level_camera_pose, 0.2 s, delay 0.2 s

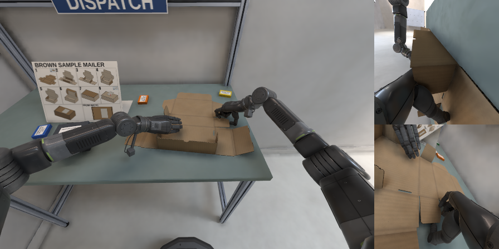R 189 508 541, -8 99 6, -82 -10 57, 30, tips 16 16 107, 16 78 107, 6 44 74, -10 41 66, -21 40 60. L -92 491 477, 13 69 71, -99 5 13, 96, tips 15 9 122, 21 -97 126, 4 -106 125, -13 -107 122, -28 -104 102. Base. Head -1 42. Camera 507, 0 70 71, 100 0 0
R547627385492599506418490557030t500500500i500500500m500500500r500500500l500500500 L477623369513569571401505513096t500500500i500500500m500500500r500500500l500500500 B500500500 E500500

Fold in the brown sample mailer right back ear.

R543624386492600506418490557029t501500499 L476626369511569571401502513092t504500500i505506501l500500501 B500500499
